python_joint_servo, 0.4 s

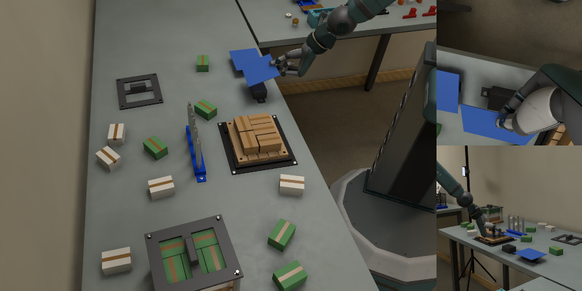R joints 79 17 122 5 -170, 144 -550 104, 8 -95 -30, 8 31 -95, 0, tips 15 41 125, 17 53 126, 7 45 63. Torso joints 523. Base. Camera 1101 -329 769, -63 -27 -72, -39 92 -1
arm.servo_j([1.381, 0.297, 2.133, 0.085, -2.974])
arm.gripper.move(0.000)
arm.move_thumb(0.015, 0.041, 0.125)
arm.move_index(0.017, 0.053, 0.126)
arm.move_middle(0.007, 0.045, 0.063)
torso.move(0.523)
base.move(0.000, 0.000, 0.000)

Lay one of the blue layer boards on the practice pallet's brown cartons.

arm.servo_j([1.378, 0.298, 2.133, 0.084, -2.972])
arm.move_thumb(0.016, 0.050, 0.122)
arm.move_index(0.018, 0.043, 0.122)
base.move(0.064, 0.000, -0.002)
